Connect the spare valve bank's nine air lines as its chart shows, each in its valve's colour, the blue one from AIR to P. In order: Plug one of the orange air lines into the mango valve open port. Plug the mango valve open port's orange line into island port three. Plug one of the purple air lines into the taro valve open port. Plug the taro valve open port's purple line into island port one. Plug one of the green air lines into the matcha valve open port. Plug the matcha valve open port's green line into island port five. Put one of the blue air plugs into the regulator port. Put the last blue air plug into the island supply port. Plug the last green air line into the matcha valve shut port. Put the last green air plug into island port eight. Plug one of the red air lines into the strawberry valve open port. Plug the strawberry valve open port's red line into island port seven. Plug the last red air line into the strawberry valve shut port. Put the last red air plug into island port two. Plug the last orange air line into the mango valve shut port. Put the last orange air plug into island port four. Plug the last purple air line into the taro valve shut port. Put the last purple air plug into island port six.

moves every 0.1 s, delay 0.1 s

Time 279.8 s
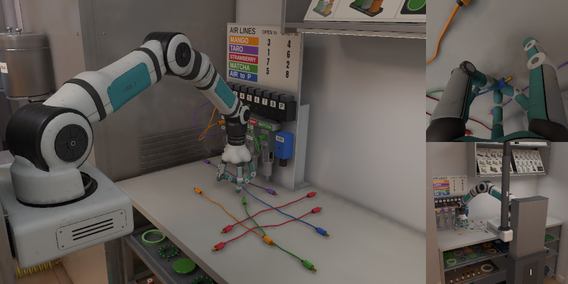C519 R524643556500600500589499546014t500492627i573476652m507513632r488518634l473491651e477525484

Ri492503501m493482484r497503504l513504496
Rt500510492i492502500r501500503l512504496
Ri493502500r502499502
hold
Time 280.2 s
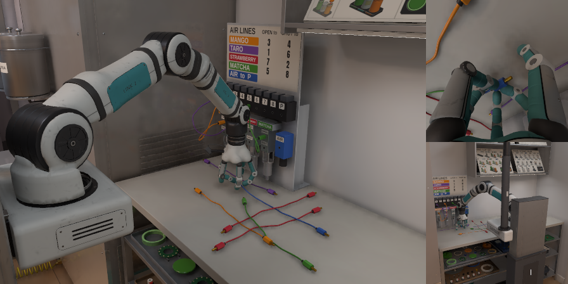C519 R524643556500600500589499546019t500492628i564479653m507513632r483524640l485495648e477525484

hold
hold
Ri494502499r504493501l503501499
Rl504501499
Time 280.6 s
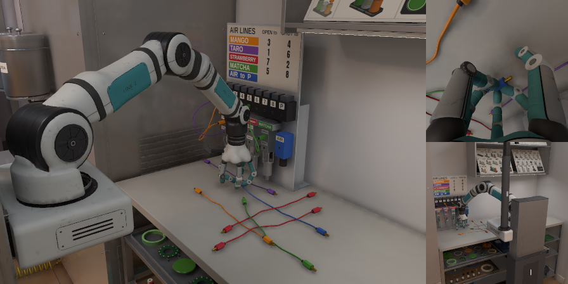C519 R524643556500600500589499546018t500492628i559481652m507513633r484523641l487496647e477525484

Ri495502499r504493501l505501498
Ri495502498r505493501l506502498
Ri495502498r505493501l506502497
Ri495502498l507502496
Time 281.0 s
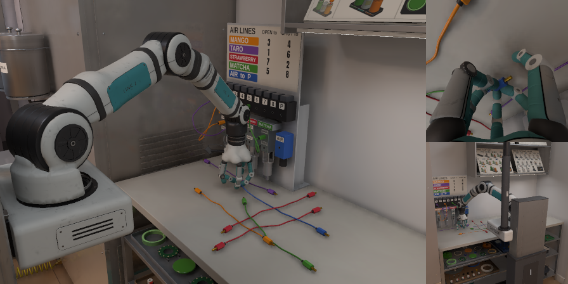C519 R524643556500600500589499546011t500492628i551483650m507513633r490515643l488496647e477525484

hold
hold
hold
Rt500495503i495501498m505506499r500499502l500500499
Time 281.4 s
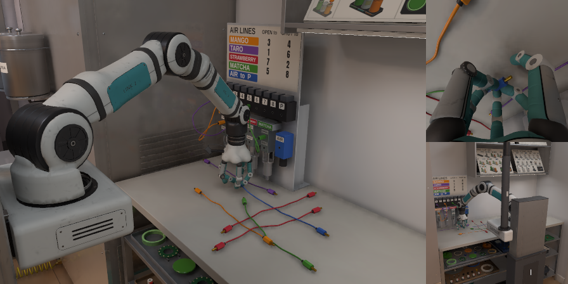C519 R524643556500600500589499546010t500492628i548485649m507513633r491513645l489496647e477525484

Rt500485513m510511507r502496501l499500499
Rt500483514i496501498m511511508r502495501
Rt500487512m508509507r500499501
Rt500496505m500501503r499502500
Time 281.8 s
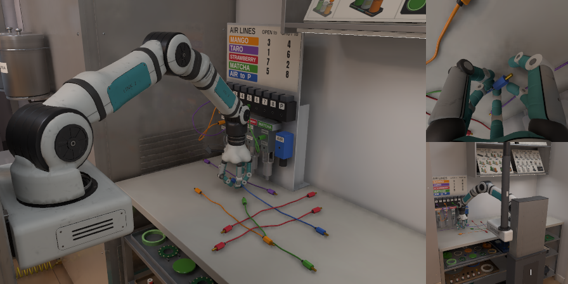C519 R524643556500600500589499546027t500477641i543486647m517523639r492510647l488496646e477525484

Rt500499503m496495502l501500500
Rt500500502m495494502
Rt500500501m497495502
Rm499499503
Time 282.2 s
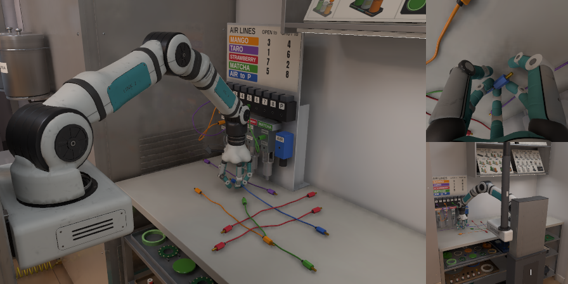C519 R524643556500600500589499546027t500475645i543486647m514519643r491513647l488496646e477525484

Rt500501500m501501503
hold
hold
hold
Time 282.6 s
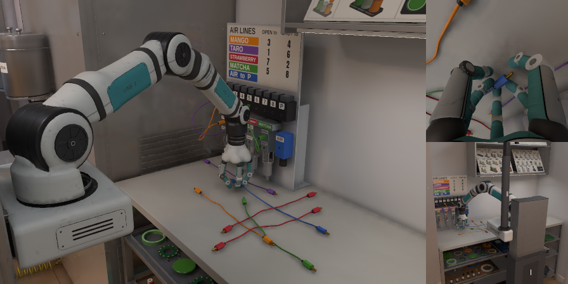C519 R524643556500600500589499546028t500475645i543486647m515520645r491513647l488496646e477525484

hold
hold
hold
R500499499503500503500
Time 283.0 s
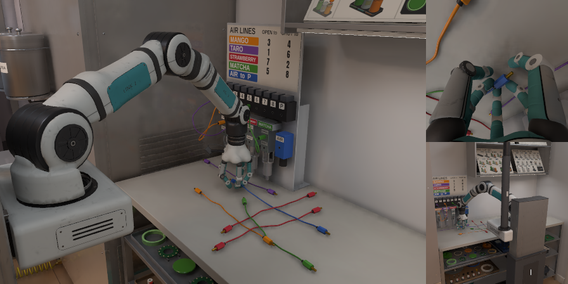C519 R524643556500600500589499546028t500476645i543486647m515521645r491513647l488496646e477525484

R500498498506500506500
R501498497508500508500
R501498498510500510500
R501498498512500512500
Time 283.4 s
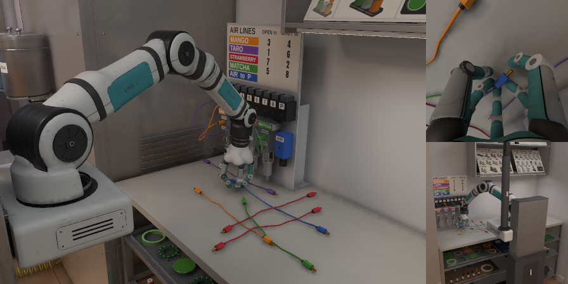C519 R524643556491599509589504546028t500476645i543486647m515520645r491513647l488496646e479524482

R501498498512500512500
R501499497512500512500
R501499497512500512500
R501499497512500512500
